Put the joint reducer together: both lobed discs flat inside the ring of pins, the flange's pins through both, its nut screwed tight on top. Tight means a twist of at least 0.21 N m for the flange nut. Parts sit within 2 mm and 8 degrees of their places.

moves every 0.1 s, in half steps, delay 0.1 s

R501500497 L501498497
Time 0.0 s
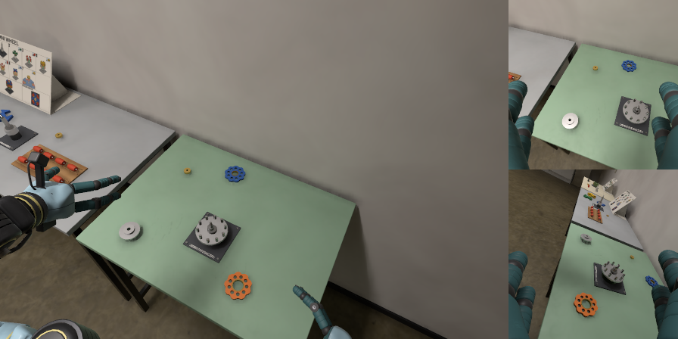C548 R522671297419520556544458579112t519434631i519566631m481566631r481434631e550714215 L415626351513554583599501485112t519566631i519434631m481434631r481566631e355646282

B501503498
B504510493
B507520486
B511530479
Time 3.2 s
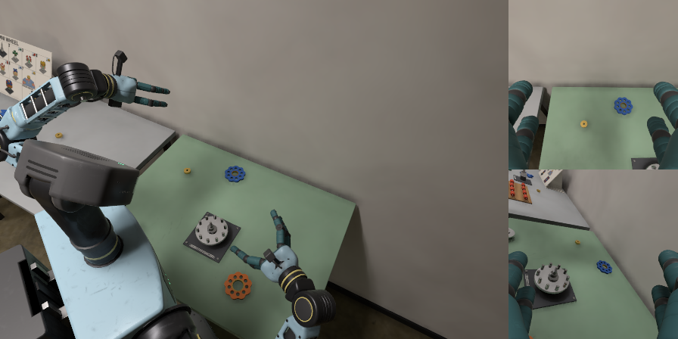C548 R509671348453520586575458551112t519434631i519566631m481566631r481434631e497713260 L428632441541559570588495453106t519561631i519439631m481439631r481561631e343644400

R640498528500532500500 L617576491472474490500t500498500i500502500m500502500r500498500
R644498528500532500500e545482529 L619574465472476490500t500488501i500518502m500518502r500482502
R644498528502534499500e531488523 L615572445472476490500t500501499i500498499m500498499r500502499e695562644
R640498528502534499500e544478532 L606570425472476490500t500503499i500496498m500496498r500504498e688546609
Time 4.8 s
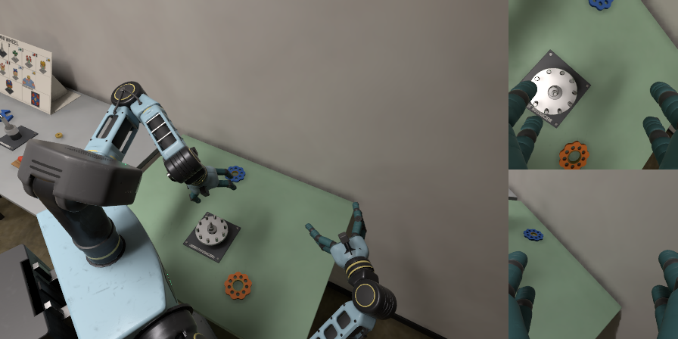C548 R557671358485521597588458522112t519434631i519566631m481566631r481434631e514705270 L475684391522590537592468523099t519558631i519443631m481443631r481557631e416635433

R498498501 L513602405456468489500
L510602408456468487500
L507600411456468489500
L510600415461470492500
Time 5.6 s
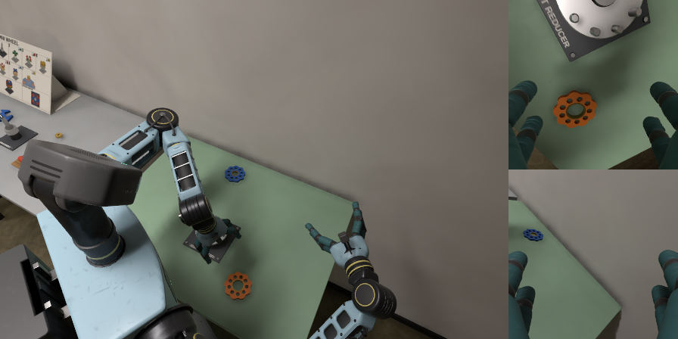C548 R557671358485521597588458522112t519434631i519566631m481566631r481434631e515705270 L480716363520598509575479562099t519558631i519443631m481442631r481557631e435653428

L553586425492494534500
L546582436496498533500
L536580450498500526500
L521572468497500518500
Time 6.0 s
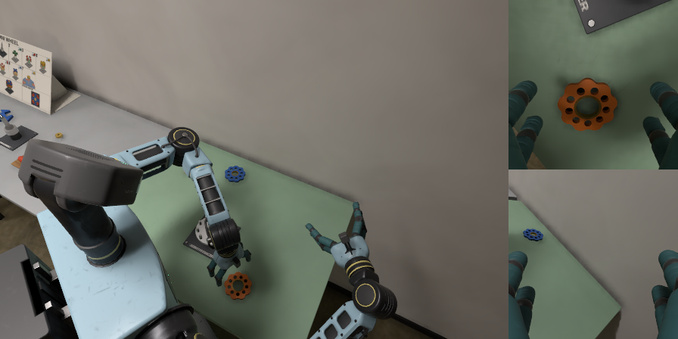C548 R557671358485520597588458522112t519434631i519566631m481566631r481434631e514705270 L488730352501600507575495565099t519558631i519443631m481442631r481557631e450661416

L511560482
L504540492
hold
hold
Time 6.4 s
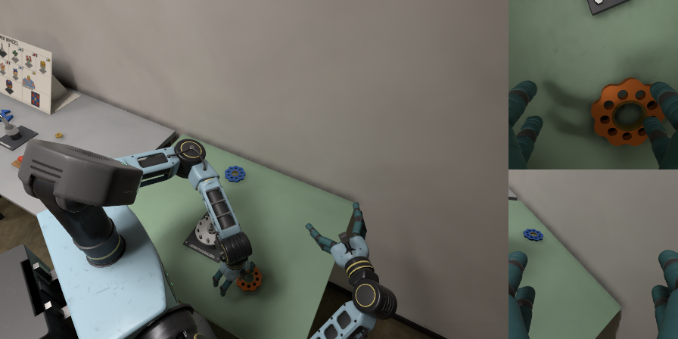C548 R557671358485520597588458522112t519434631i519566631m481566631r481434631e514705270 L490740349495600506576500565099t519558631i519443631m481442631r481557631e454667409

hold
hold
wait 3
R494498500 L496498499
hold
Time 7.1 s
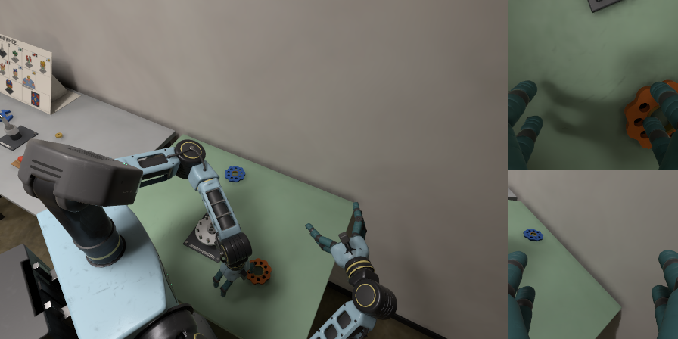C548 R557671358485520597588458522112t519434631i519566631m481566631r481434631e514705270 L491740349496600505576500565099t519558631i519443631m481442631r481557631e454668409

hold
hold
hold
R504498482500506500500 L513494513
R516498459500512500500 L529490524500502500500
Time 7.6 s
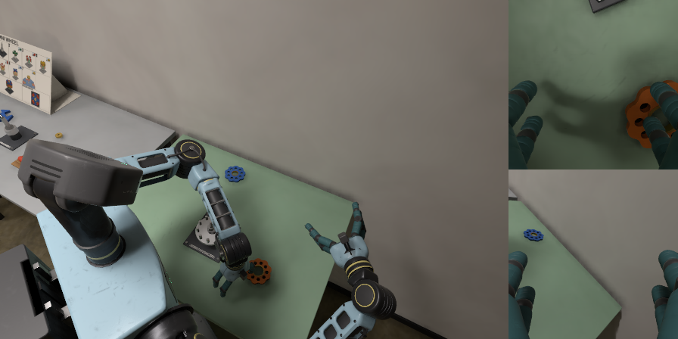C548 R557671358485520597588458522112t519434631i519566631m481566631r481434631e514705270 L490740349495600505576500565099t519558631i519443631m481442631r481557631e454668409

R529498427500520500500 L546488537
R541498406500524500500 L554490541
R545498394500528500500 L557496544500502500500
R547500394500528500500 L554502543
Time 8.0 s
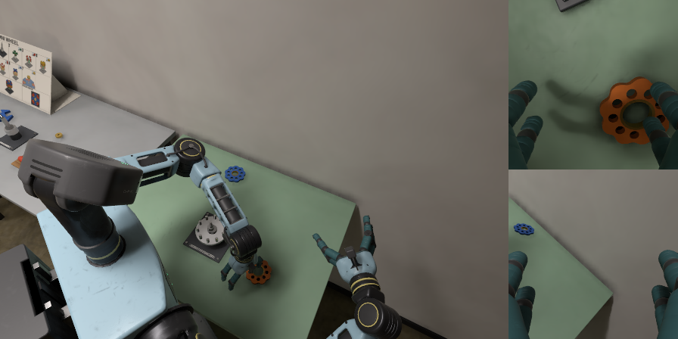C548 R562671347496520598590458513112t519434631i519566631m481566631r481434631e512706265 L498739355495600505576500565099t519558631i519443631m481442631r481557631e454666410

R539500409500524500500 L549506541
R529498429500518500500 L540508533501502497500
R516498459500512500500 L527506523
R506498479 L513504513
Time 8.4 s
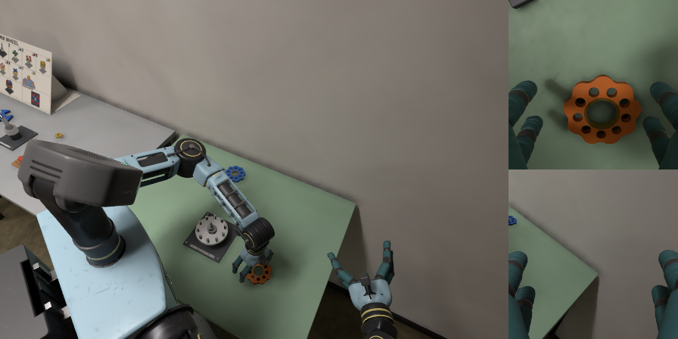C548 R569671333508520598591458501112t519434631i519566631m481566631r481434631e509707257 L506740361495600505577501564099t519558631i519443631m481442631r481557631e454666409

hold
L499500503
hold
hold
L498510501
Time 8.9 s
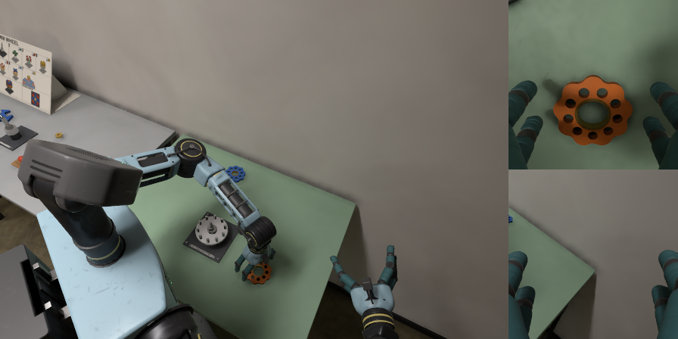C548 R570671331510520597591458499112t519434631i519566631m481566631r481434631e508707256 L507740362496600506577500564099t519558631i519443631m481442631r481557631e455666409

L499520503498500501500
L497530503
L496530501
L496522501
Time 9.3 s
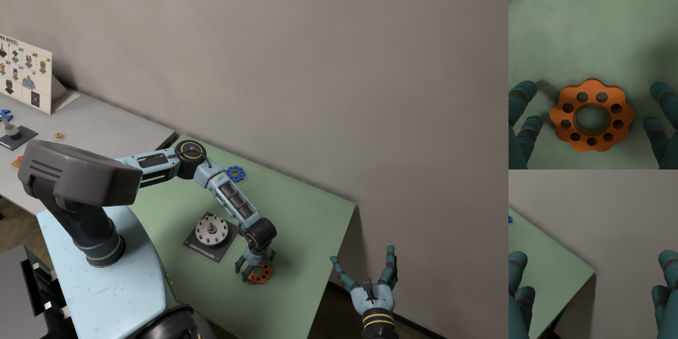C548 R570671331510520597591458499112t519434631i519566631m481566631r481434631e508707256 L507743362495600505577500564099t519558631i519443631m481442631r481557631e455667409

hold
hold
Lt500495500i500505500m500505500r500495500
hold
Lt500495500
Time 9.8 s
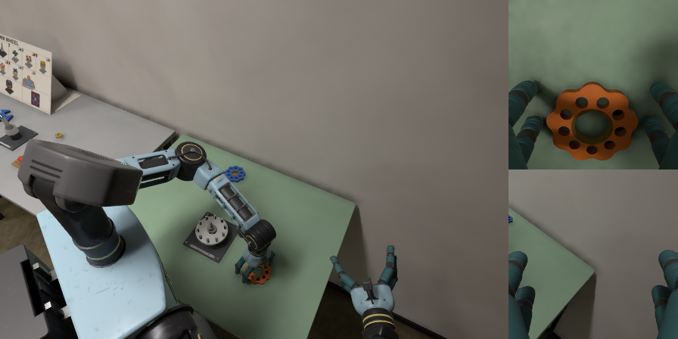C548 R570671331510520597591458499112t519434631i519566631m481566631r481434631e508707256 L507745362495600505577500564098t519557631i519443631m481443631r481557631e454669408

Lt500495500i500505500m500505500r500495500
Lt500495500i500505500m500505500r500495500
Lr500495500
hold
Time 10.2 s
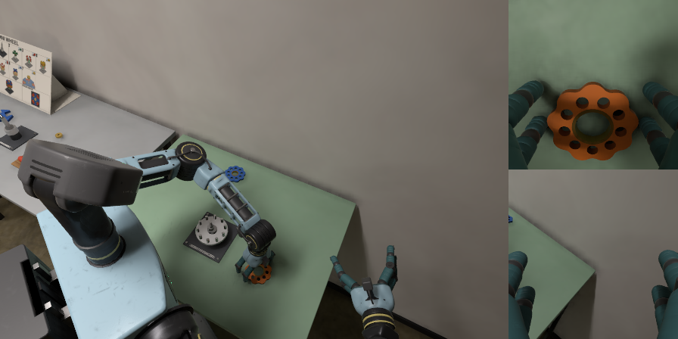C548 R570671331510520597591458499112t519434631i519566631m481566631r481434631e508707256 L507745362495600505577500564085t519550631i519449631m481448631r481553631e454669408

Lt500496501i500506501m500507501r500492501
Li500506501
Lt500495500i500507500m500509501r500491501
Lt500502499i500498499m500502500r500497500
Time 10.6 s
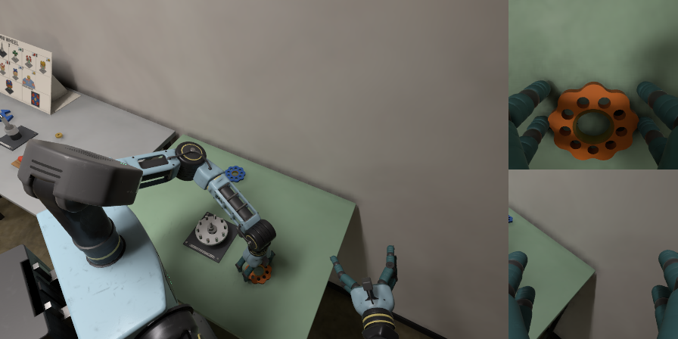C548 R570671331510520597591458499112t519434631i519566631m481566631r481434631e508707256 L507745362495600505577500564075t519546632i519455632m481450631r481551631e454669408

Lm500503500r500496500
hold
L498492501m500504500r500495500
L497480499m500505500r500495501
